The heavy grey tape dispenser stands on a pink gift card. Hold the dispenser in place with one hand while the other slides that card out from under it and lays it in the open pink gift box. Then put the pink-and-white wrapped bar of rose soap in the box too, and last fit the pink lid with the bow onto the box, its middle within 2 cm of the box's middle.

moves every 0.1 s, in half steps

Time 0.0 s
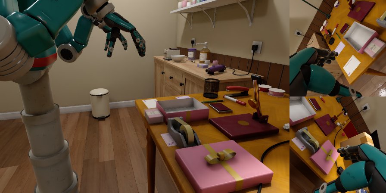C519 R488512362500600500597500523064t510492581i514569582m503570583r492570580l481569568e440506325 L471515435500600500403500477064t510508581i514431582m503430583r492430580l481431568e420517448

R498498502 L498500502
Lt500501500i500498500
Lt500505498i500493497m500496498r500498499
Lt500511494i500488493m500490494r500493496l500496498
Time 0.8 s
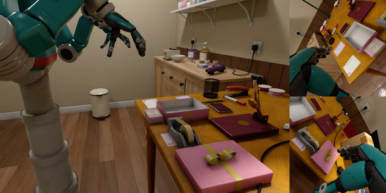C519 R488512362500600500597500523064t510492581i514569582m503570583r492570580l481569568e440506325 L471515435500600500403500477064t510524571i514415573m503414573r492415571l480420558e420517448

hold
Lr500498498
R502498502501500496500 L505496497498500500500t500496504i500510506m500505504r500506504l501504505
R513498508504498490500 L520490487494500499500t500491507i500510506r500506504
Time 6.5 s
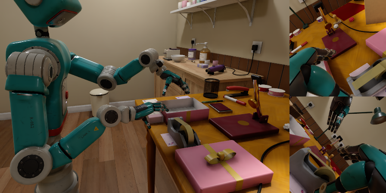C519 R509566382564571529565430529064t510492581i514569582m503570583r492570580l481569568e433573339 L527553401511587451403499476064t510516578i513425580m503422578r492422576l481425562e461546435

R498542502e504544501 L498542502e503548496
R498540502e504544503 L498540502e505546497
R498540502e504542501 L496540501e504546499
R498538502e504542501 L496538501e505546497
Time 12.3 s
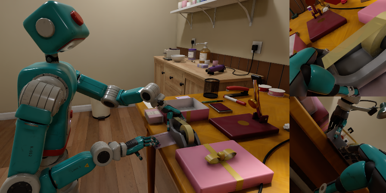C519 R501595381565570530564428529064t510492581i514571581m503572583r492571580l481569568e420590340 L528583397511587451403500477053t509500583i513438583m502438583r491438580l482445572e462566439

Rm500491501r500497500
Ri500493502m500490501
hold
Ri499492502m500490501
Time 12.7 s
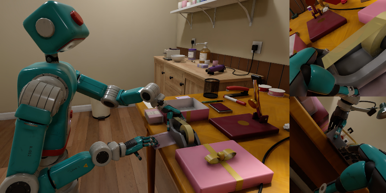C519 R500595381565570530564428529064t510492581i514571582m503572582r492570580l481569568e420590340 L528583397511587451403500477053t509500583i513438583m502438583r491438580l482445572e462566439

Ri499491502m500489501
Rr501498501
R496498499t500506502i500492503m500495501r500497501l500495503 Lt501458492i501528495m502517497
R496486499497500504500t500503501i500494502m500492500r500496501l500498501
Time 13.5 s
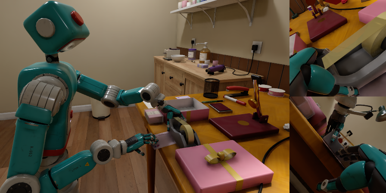C519 R501592381566568533561426530051t510503583i513561584m502567583r492567580l482561571e422589337 L528583397511587451403500477052t509500583i514438583m503438583r491437580l482445572e462566439

R506496503506490489500t500499499i500499499m500495500r500490500l500498501 L496498501
R504496503506490489500t500497499i500499499r500496500 L496500501e501494504
R504496503508492487500i500499499m500489500r500490500l500495501 L496502501e503492505
R506496503506492487500t500500499i500496500m500495500r500496500l500496501
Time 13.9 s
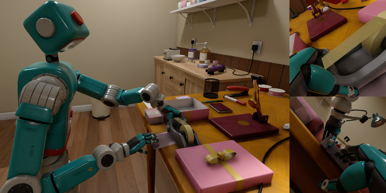C519 R503591382569560540552420530046t510503583i513558583m502561583r492561581l482559572e424588335 L528584397511587451403500477052t509500583i514438583m503438583r491438580l482445572e462566440

R506494503506492489500t500502500i500495500m500493500r500491500l500495500
R504494503508492489500t500503500i500495500m500495500r500495500l500496500
R503496505508490489500t500509500i500495500m500495500r500495500l500496500
R503496505508490489500i500495500m500495500r500495500l500496500
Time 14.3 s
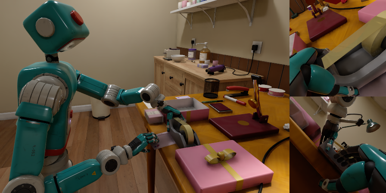C519 R504590383571552548543414529036t510507582i513552583m502553583r492553581l482553572e427587332 L528584397511587451403499477052t509500583i514438583m503438583r491437580l482445572e462566440

R504494503508492489500t500510500i500495500m500495500r500495500l500496500 Lt502459492r501508501
R504494503508492489500t500504500i500495500m500495500r500494500l500496500
R502494502508492489500t500505500i500495500m500495500r500494500l500496500
R502496502508492489500t500505500i500495500m500495500r500494500l500496500
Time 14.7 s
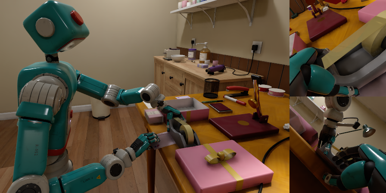C519 R506589383571543555534410526022t510515582i513546583m503547583r492546581l482548572e430586331 L528584397511587451403499477052t509500583i514438583m503438583r492437581l482445572e462566440

R500500502506492491500t500505500i500495500m500495500r500494500l500495500
R500500502t500505500i500495500m500495500r500495500l500495500
R499500504t500505500i500495500m500494500r500494499l500494500
R499498504t500506500i500495500m500494500r500494499l500494500
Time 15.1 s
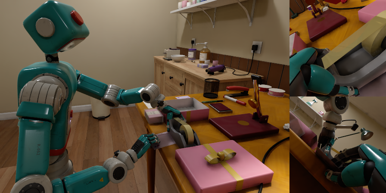C519 R506589384571539559530408525010t510521582i513541583m503541583r492539581l482542572e432586331 L528584397511587451403499477052t509500583i514438583m503438583r492437581l482445572e462566440

R500498502t500506500i500495500m500494500r500494500l500494500
Rt500506500i500495500m500494500r500495500l500494500 Lt503459493m500517498r500507500
R492500499t500506500i500495500m500499500r500501500l500495500
R479500492t500507497i500496498m500497498r500497499l500495500
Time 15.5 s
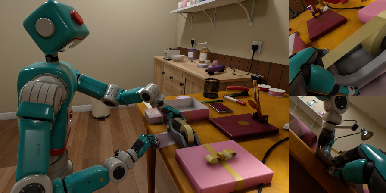C519 R506589384571539559530408525002t510526583i514537584m502537584r491536581l481535573e432586331 L528584397511587451403499477053t510500583i514438583m503438583r492437580l482445572e462566440

R469500489t502517491i500491495m501494496r501495498
R463498488t504523486i499486492m501491495r501494498
R463498488r501494497
R464498486r501494497
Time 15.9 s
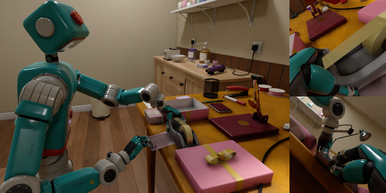C519 R499589381571539559530408525000t510531581i516534581m503536582r492535581l481532573e426584328 L528584397511587451403499478053t509501583i514439583m503438583r492438580l482445572e462566440

R466500486t503518490i497490496m500493497
R464500486t503519489
R465498488i496490495
R467498489 L498500502
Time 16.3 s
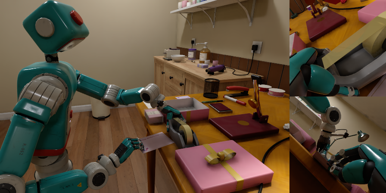C519 R493589378571539559530408525000t511529582i518533582m503535582r492534580l481532573e420581326 L528584397511587451403499478053t509501583i515439583m503438583r492438580l482445572e462566440

R475492490t503522487i495489494m500495497r501496498 Lt502478500i499514499m500508499r500504500
R489478494502496498500 Lt501500500i500501500m500501500r500501500
R501466496502494498500 Lt500502500i500498500m500498500r500498500l500498500
R505460497502494498500t504522487i499490495r500497499 Lt500504499i500496500m500496500r500496500l500496500
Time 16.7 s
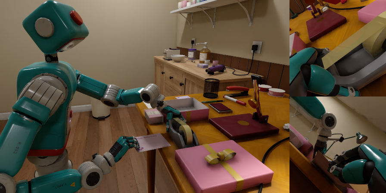C519 R490585377570537561528407524000t510528581i513534582m502534582r492532579l481532573e418578323 L528584397511587451403500478057t509504582i515438583m503437583r492437580l482445572e462566440

R505458497502494498500 Lt500508497i500489498m500488498r500489498l500489497
R503458496503494496500m501496498r500499500 Lt501511495i500488496m500488497r500489497l500484493
R503460496503494496500 L497488504t501511494i500489495m500489495r500489496l500485492
R503460496503494496500 L495466507t501516489i499490493m500490493r500489494l499487490
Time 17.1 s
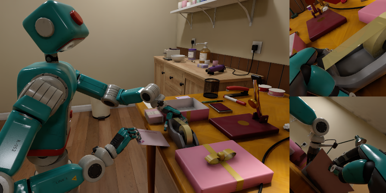C519 R491576376568535565526406524000t511530581i511536582m503534582r492531579l481532573e420575320 L528584397511587451403499477064t510514578i515426580m503425580r492425578l482429566e462566440

R505458497502494498500t503520489i502487494 L491442517500502498500t500509493i499491493m500491494r500492494l499490491
R505458497502494498500 L487424530502504498500t500507493i500488491m500490492r500490492l498491490
R503460496503494496500 L483430544507512497500t500502497i500491492
R500462498503494496500t502518489i500485492r500498499 L479452553511526496500i500494494
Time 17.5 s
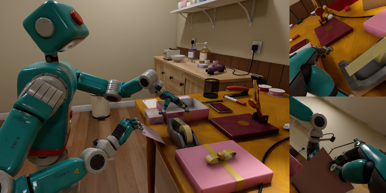C519 R492568375565533568523406523000t511531581i513537583m503534582r492532579l481532573e423571317 L526570403510588453402501481064t510524570i514416574m503414572r492414570l480419557e464561445

R498472500 L474472561515534494500i500497496
R496486499500498498500 L471480566515534494500i500498497
L470484568517534495500i500498497
L470484568517536495500i500498497
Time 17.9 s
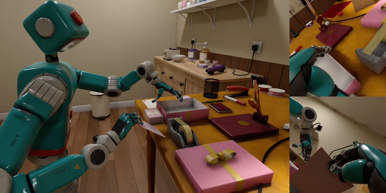C519 R492564375564532570521405523000t512530581i515536583m503534582r492532579l481532573e424570315 L521566417503592461400506507064t510525570i513414573m503412571r492412568l480418555e461559456

L470484568517536495500i500498497
Rt500518490m500496499r501496498 L470484568515534494500i501498497
L470484568515534494500i501498497
L470484568517534493500i500498497
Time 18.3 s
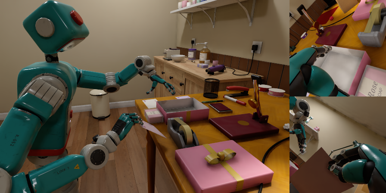C519 R492564375564532570521405523000t512530581i515536583m503534582r492531579l481532573e424570315 L515562432498596472406508533064t510525570i514414573m503412571r492412568l480417555e456557465

L471486566517536493500i500499497
L471486566517536495500
L470484568517534495500
L470484568517534495500
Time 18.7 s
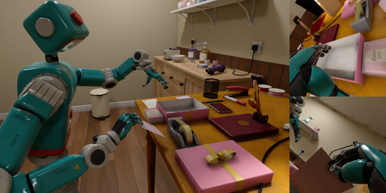C519 R492564375564532570521405523000t512530581i515536582m503534583r492531579l481532573e424570315 L509559446497599485418506557064t510525570i514414570m503412571r492412568l480417555e452553472

L471486566515534494500
L471486562515534494500i500499500
Ri498485492m500497498r501496498 L475488555515528494500
L481490539511522496500
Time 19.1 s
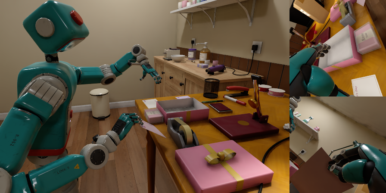C519 R492564375564532570521405523000t512530581i515536582m503534582r492531579l481532573e424570315 L504557460500600497434502575064t510525570i514412570m503412571r492412568l480417555e449549476

L488494524506514499500
hold
hold
hold
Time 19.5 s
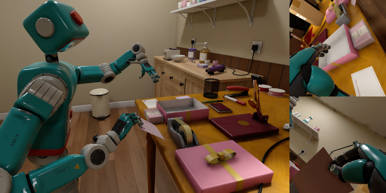C519 R492564375564532570521405523000t511530581i512536582m503533582r492529579l481532573e424570315 L503556463500600500438500579064t510525570i514412570m503412571r492412568l480417555e449548476

hold
Rt499518490m500498499r501497498 L496498499
R498498498 L494498499
hold
Rr500499499
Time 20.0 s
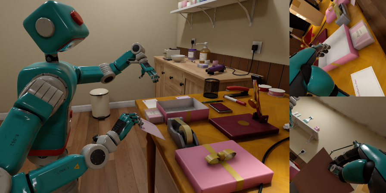C519 R492564375564532570521405523000t511530581i512536582m503533582r493529578l481532573e424569315 L502556463500600500438500579064t510525570i514412570m503412571r492412568l480417555e449548476

hold
hold
R502478498505500495500
R508454501512500490500
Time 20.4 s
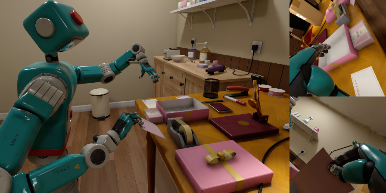C519 R493562374565530570520405522000t511530581i512536582m503534582r493530578l481532573e424570315 L502556463500600500438500579064t510525570i514412570m503412571r492412568l480417555e449548476

R518436511516500487500
R531428523516500487500
R544442550503500496500
R552462576490502509500
